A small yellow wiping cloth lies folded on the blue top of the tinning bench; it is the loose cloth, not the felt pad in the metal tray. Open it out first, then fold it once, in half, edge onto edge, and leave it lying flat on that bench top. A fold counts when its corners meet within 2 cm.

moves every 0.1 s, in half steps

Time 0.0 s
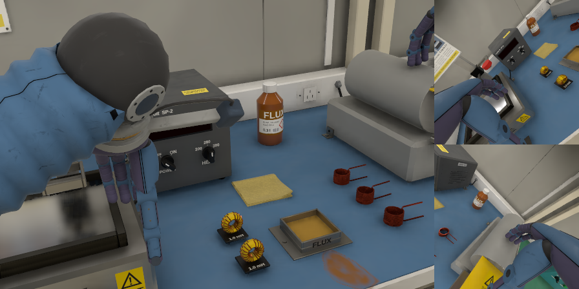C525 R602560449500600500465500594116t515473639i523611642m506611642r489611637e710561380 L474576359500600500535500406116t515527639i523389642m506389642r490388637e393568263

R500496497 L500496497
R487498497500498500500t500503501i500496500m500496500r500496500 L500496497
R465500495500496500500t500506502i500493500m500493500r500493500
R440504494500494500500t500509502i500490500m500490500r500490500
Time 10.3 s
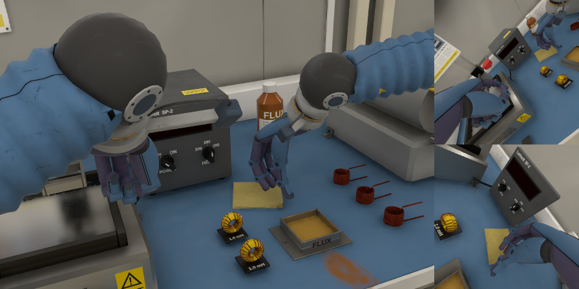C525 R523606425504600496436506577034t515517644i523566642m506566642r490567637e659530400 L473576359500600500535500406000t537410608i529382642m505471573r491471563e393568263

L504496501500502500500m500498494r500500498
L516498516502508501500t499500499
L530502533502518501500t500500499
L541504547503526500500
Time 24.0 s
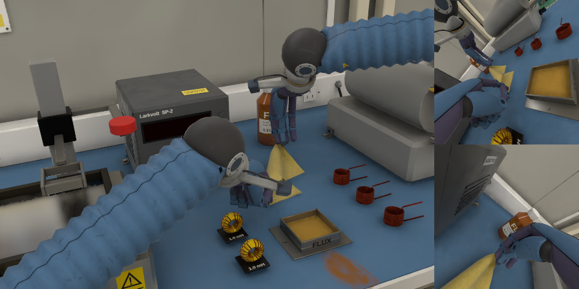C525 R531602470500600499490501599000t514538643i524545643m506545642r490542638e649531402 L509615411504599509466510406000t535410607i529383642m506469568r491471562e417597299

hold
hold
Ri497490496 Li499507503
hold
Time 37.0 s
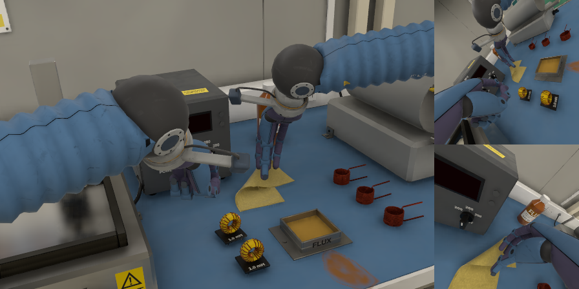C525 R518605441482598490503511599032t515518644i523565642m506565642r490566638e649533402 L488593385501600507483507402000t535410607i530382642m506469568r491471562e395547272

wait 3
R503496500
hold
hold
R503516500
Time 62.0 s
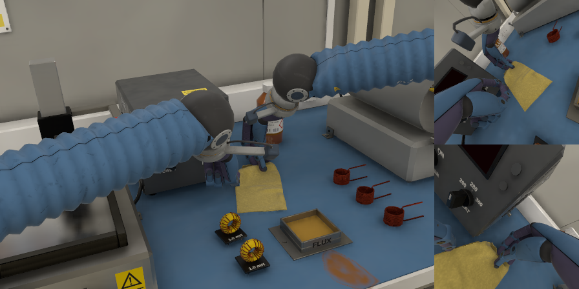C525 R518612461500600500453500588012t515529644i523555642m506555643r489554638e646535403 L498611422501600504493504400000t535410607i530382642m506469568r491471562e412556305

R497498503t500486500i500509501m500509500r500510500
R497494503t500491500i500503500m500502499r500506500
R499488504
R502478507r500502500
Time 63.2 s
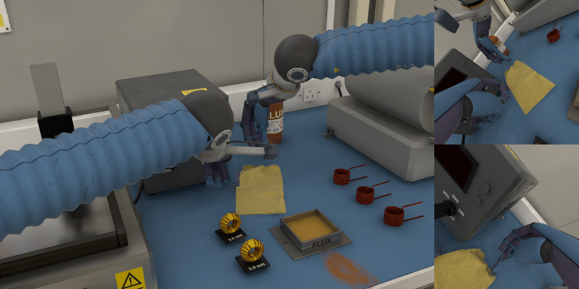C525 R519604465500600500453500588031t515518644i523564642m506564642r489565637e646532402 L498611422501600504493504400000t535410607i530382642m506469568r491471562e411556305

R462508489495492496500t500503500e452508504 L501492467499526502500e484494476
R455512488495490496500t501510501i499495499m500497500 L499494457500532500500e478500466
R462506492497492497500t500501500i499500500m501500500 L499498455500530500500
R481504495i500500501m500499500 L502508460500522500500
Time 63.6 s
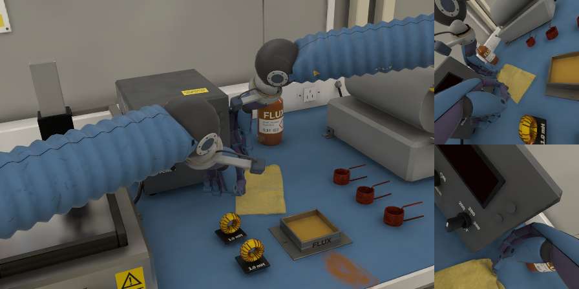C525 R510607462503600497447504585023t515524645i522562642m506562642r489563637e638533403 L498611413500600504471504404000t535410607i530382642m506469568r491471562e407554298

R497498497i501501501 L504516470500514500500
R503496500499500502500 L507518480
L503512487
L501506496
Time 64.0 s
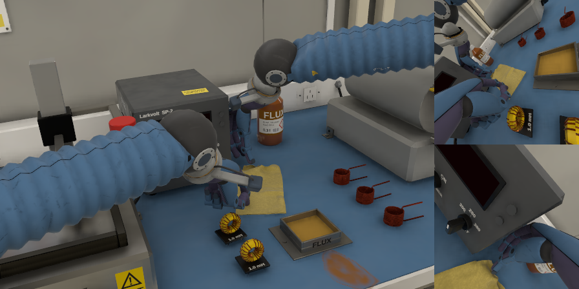C525 R510607463502600496447505585026t515521645i523562643m506562642r489563637e637533403 L498614409501600504467504406000t535410607i530380641m506469568r491471562e405556295

hold
L501502498i500502501
hold
Li500503502
R501496498
Li499504502
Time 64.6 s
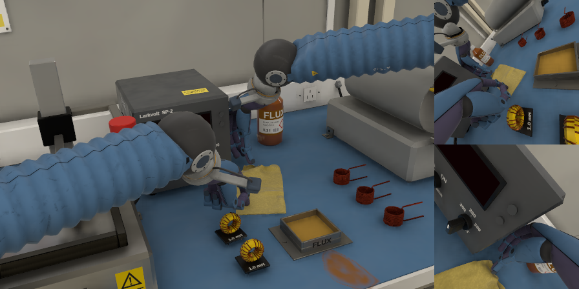C525 R510607462502600496447505585026t515521645i523562643m506562642r489563637e637533403 L498614409501600505467505406000t535410607i530380642m506469568r491471562e405557294

hold
R504496498 Li499504501
L501502498496500502500
R503494500 Li500505501
hold
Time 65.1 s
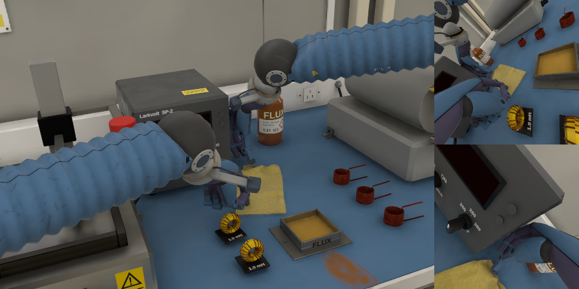C525 R510607462502600496447505585026t515521645i523562643m506562642r489563637e637533403 L498614409501600504467505406000t535410607i530380641m506469568r491471562e405557294

R501504498
R500518500498500499500 Li499505502
R500522500497500497500
R500518500
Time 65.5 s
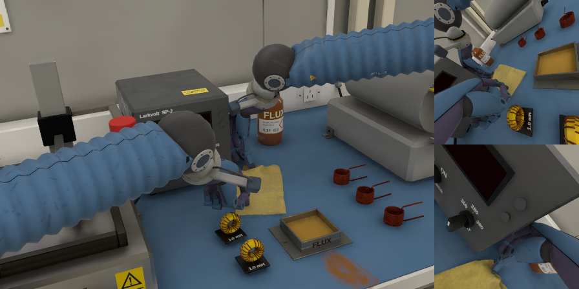C525 R509610463503600495447506585026t515521645i523562643m506562642r489563637e636535403 L498614409501600504467505406000t535410607i530381641m506469568r491471562e405557294

R503510500
R503502500 Li499505502
hold
R501496498
hold
Rt500503500i500496500m500497500r500497500
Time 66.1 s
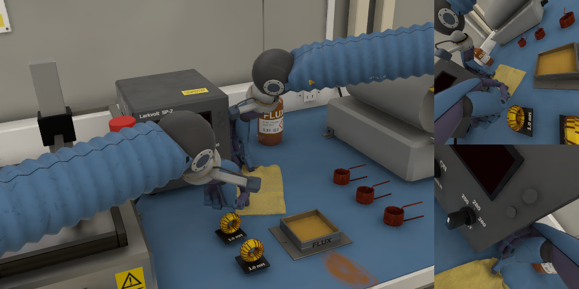C525 R509612463503600495447506585026t515521645i523562643m506562642r489563637e636536403 L498614409501600504467505406000t535410607i530381642m506469568r491471562e405557294

R504496495t500505500i500494500m500495500r500495500
Ri500494500r500495500
R505496497t500504500i500494500m500495500r500495500
R505496497t500504499i500494499m500495500r500495500 Li499505502
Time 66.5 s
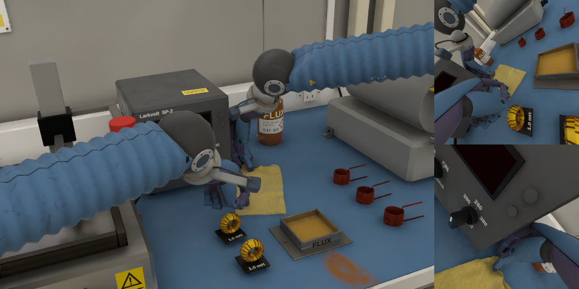C525 R510612462503600495447506585015t515526645i523555643m506556642r489557637e636536403 L498614409501600505466505406000t535410607i530381642m506469568r491471562e405557294

R505496494t500504499i500494499m500495500r500495500
Rt500504500i500494500m500495500r500495500
R504496495t500505499i500495500m500495500r500495500
R504496495t500505499i500495500m500495500r500495500
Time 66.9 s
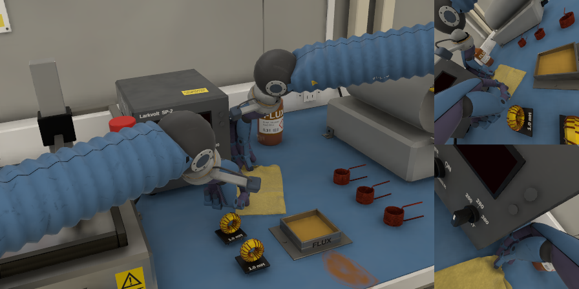C525 R510612461503600495447506585002t515532644i523547642m506550642r489550638e637536403 L498614409502600505466505406000t535410607i529382642m506469568r491471562e405557294

R505496494t500505499i500494500m500495500r500495500
R505498494t500505499i499494500m500495500r500495500
R504498495t500501500m500494500r500495500
Rt500504500i498495498m500498499r500496500
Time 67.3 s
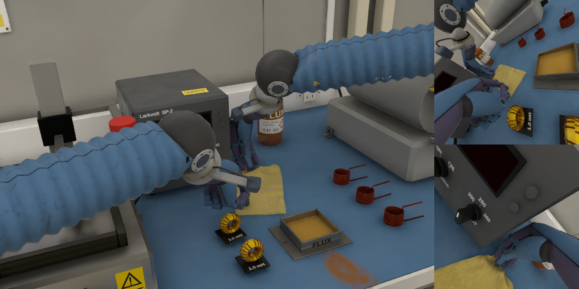C525 R511612461503600495447506585000t515535644i524545644m506546643r489545638e638536403 L498614409502600505466505406000t535410607i529382642m506469568r491471562e405557294

R503496497t501511499i497492496m500497497 Li500506502
Rt501518498i497490495m500496497
Rt502520498m500495497
Ri496489495
Rt502518498i496490495 Li499505502
hold
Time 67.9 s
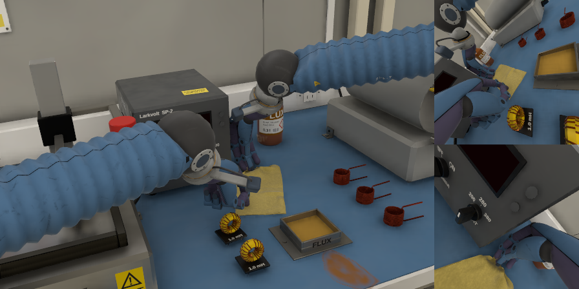C525 R511612460503600495447506585000t513537644i524544643m506547643r489542638e638536403 L498614409502600505467505406000t535410607i530382642m506469568r491471562e405557294

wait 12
Li499505501
hold
hold
hold
Li499504502
hold
hold
hold
hold
Li500503501
hold
hold
hold
hold
hold
R508482496508494506500t503519497i496489494m499491496
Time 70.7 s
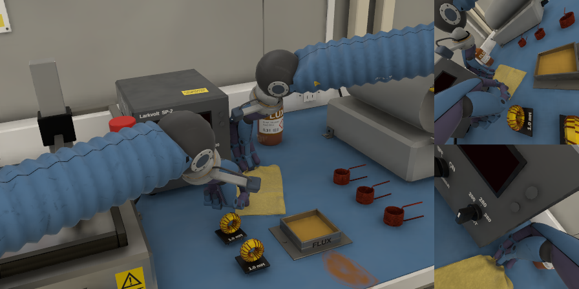C525 R511612460503600495447506584000t513537644i523543643m506548644r489542638e638536403 L498614409502600505467505406000t535410607i530382642m506469568r491471562e405557294

R515468494515490510500t503521497
R524462494514486509500i496488494
R525464495506482505500
R524468496502482501500m500491495
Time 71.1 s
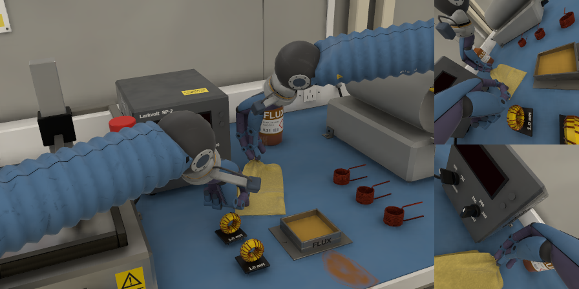C525 R515604460498600503437496578000t512537643i523542643m505548644r489542638e647534402 L498614409501600505467505406000t535410607i530382642m506469568r491471562e405557294

R518472497500484500500 Li500503501
R513484497
hold
R501496498
hold
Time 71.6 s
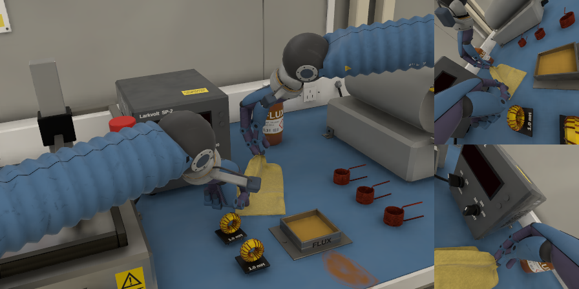C525 R517602459498600503433496574000t513537644i523542643m505549644r489542638e651533402 L498614409501600505467505406000t535410607i530382642m506469568r491471562e405557294

Li500502502
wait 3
Li499503501
Li499503500
hold
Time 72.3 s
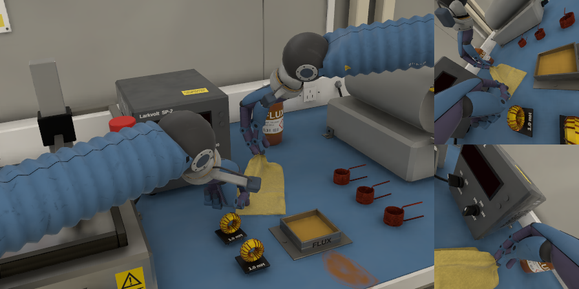C525 R517602459498600503433496574000t513537644i523542643m505549644r489542638e651533402 L498614409502600505467505406000t535410607i530381642m506469568r491471562e405557294

Li500504501
R501496498500498500500 L501502498
hold
Li499505501
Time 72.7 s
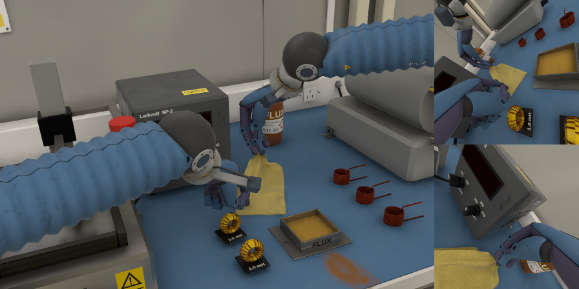C525 R517602459498600503433496574000t513537644i523542643m505549644r489542638e651533402 L498614409501600504467505406000t535410607i529381641m506469568r491471562e405557294

hold
hold
Li500505502
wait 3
R515492494500490500500 Li500505502
R530486489498480499500
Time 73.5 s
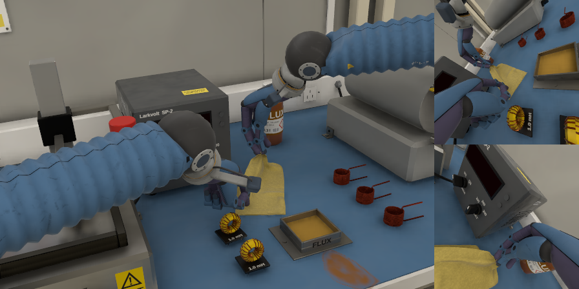C525 R519601459498600503429497570000t513538644i523542643m505549644r489542638e652533402 L498614409501600504467505406000t535410607i530381641m506469568r491471562e405557295

R539484488498474499500 Li499505503
R537486487498472499500
R537492487497472497500e529508496
R533494486497474497500 Li500506502
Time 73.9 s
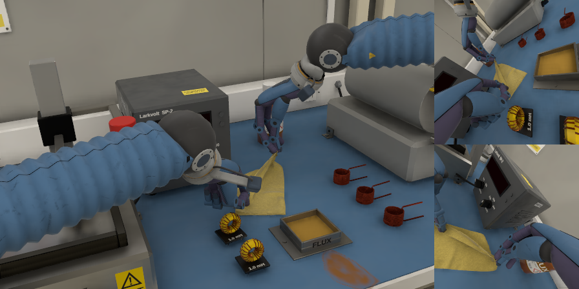C525 R526600456499600501416499555000t513538644i523542643m505549644r489542638e661533400 L498614409501600505467505406000t535410607i529382643m506469568r491471562e405557294

R530494486498476499500
R526498488498478499500
R518498494498486499500 Li500505501
hold
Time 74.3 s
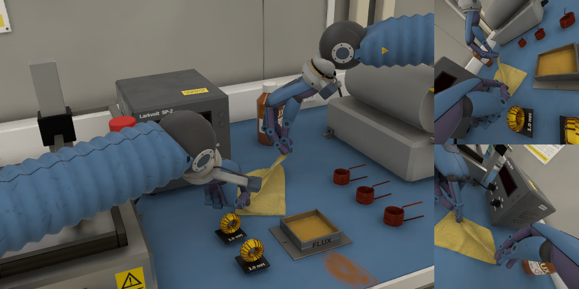C525 R531600454500600500410500544000t513538644i523542643m506549644r489542638e666536399 L498614409501600505467505406000t535410607i530381642m506469568r491471562e405557294

Li499506501
R500496497
L500500497
R503496497500498500500 L494484501
